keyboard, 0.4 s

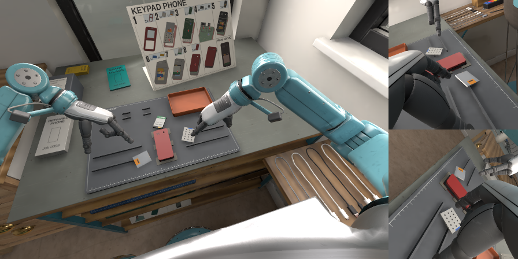R 53 408 292, -5 98 18, -96 0 -28, 72, tips 15 -12 123, 16 105 124, 6 43 79. L -244 408 236, 12 90 -42, -96 0 -28, 72, tips 15 12 123, 15 -106 124, 6 -44 74. Base. Camera 479, 0 81 58, 100 0 0

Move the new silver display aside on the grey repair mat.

R> middle 0 0 -2 L> d14 f4 s2 i4 q2 j1 x16 thumb 0 -11 1 index 0 12 1
